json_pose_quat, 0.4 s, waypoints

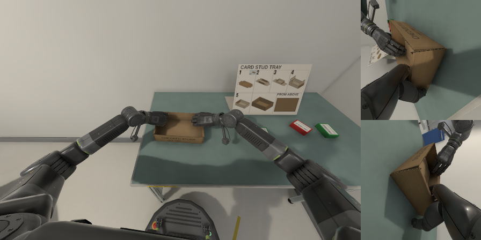R 559 -61 19, 56 5 -83, -4 100 4, 56, tips 15 11 124, 21 82 125, 4 82 126, -12 83 121, -28 84 109. L 555 189 27, 70 16 -69, -4 98 18, 8, tips 15 -37 124, 21 -58 126, 4 -63 124, -12 -61 121, -28 -85 110. Base. Head 6 46. Camera 93 10 571, 66 8 -75, 11 -99 0
{"right": {"position": [0.559, -0.061, 0.019], "rotation": [0.292, -0.012, 0.956, 0.025], "gripper": 0.056, "thumb": [0.015, 0.011, 0.124], "index": [0.021, 0.082, 0.125], "middle": [0.004, 0.082, 0.126], "ring": [-0.012, 0.083, 0.121], "little": [-0.028, 0.084, 0.109]}, "left": {"position": [0.555, 0.189, 0.027], "rotation": [0.379, 0.019, 0.920, 0.093], "gripper": 0.008, "thumb": [0.015, -0.037, 0.124], "index": [0.021, -0.058, 0.126], "middle": [0.004, -0.063, 0.124], "ring": [-0.012, -0.061, 0.121], "little": [-0.028, -0.085, 0.110]}, "base": [0.000, 0.000, 0.000], "head": [0.110, 0.798]}

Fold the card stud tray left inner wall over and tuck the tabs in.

{"right": {"position": [0.556, -0.064, 0.005], "rotation": [0.285, -0.018, 0.958, 0.008], "gripper": 0.053, "thumb": [0.015, 0.012, 0.124], "index": [0.025, 0.078, 0.125], "middle": [0.004, 0.083, 0.126], "ring": [-0.012, 0.084, 0.122]}, "left": {"position": [0.558, 0.190, 0.020], "rotation": [0.442, -0.014, 0.897, 0.005], "gripper": 0.001, "thumb": [0.017, -0.051, 0.119], "index": [0.021, -0.049, 0.123], "middle": [0.004, -0.062, 0.124], "ring": [-0.013, -0.061, 0.121], "little": [-0.028, -0.059, 0.109]}}
